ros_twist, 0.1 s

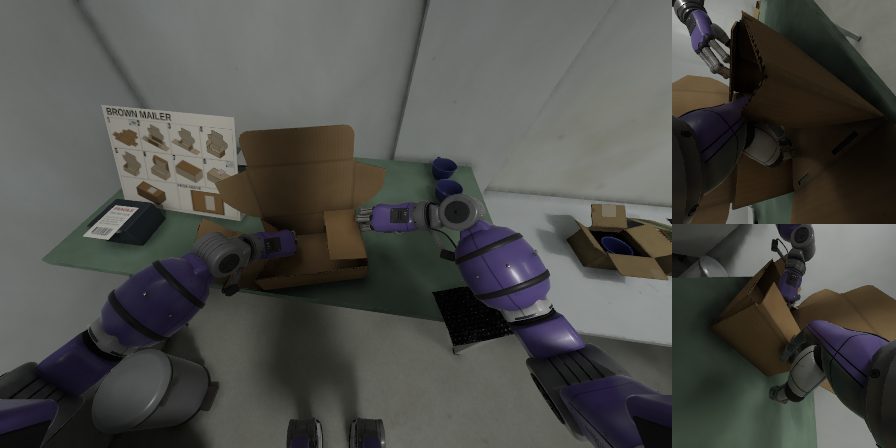R 503 -103 901, 49 17 -85, 0 98 19, 45, tips 15 15 125, 20 73 125, 1 78 123, -13 80 121. L 490 148 839, 62 14 -77, -19 98 3, 0, tips 19 -37 124, 19 -53 125, 4 -48 121, -12 -49 119. Base. Head 0 51. Camera 132 0 1371, 64 0 -77, 0 -100 0

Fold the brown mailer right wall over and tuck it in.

right_twist: {linear: {x: 0.002, y: -0.049, z: -0.066}, angular: {x: -0.13, y: -0.37, z: -0.19}}
right_gripper: {position: 0.030}
right_thumb: {thumb_x: 0.000, thumb_y: 0.038, thumb_z: 0.003}
right_index: {index_x: -0.003, index_y: -0.042, index_z: 0.001}
right_middle: {middle_x: -0.001, middle_y: -0.039, middle_z: 0.002}
right_ring: {ring_x: -0.001, ring_y: -0.043, ring_z: 0.000}
left_twist: {linear: {x: 0.000, y: 0.000, z: 0.000}, angular: {x: 0.00, y: 0.00, z: 0.00}}
left_gripper: {position: 0.000}
left_thumb: {thumb_x: 0.000, thumb_y: 0.000, thumb_z: 0.000}
left_index: {index_x: 0.000, index_y: 0.000, index_z: 0.000}
left_middle: {middle_x: 0.000, middle_y: 0.000, middle_z: 0.000}
left_ring: {ring_x: 0.000, ring_y: 0.000, ring_z: 0.000}
cmd_vel: {linear: {x: 0.000, y: 0.000}, angular: {z: 0.00}}
head: {pan: 0.00, tilt: 0.00}
